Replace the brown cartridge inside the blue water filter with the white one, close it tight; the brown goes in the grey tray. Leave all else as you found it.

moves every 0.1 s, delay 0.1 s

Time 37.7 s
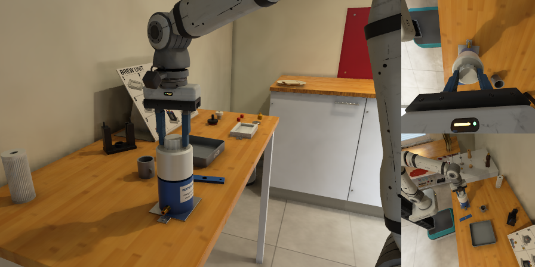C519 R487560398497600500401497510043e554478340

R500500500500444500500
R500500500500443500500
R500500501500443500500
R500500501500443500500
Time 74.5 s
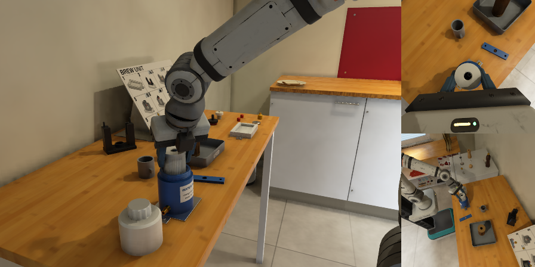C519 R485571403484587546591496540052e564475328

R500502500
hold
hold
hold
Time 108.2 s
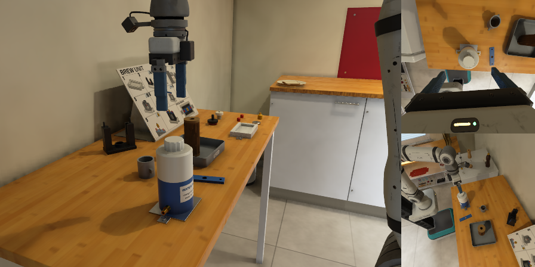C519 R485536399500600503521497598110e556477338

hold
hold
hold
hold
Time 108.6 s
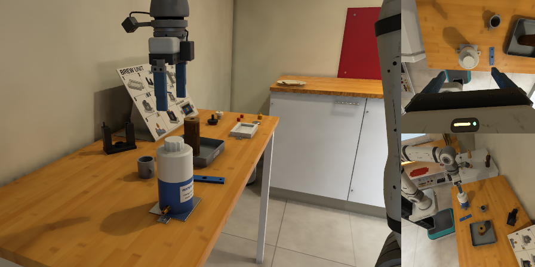C519 R485536399500600503521497598110e556477338

done
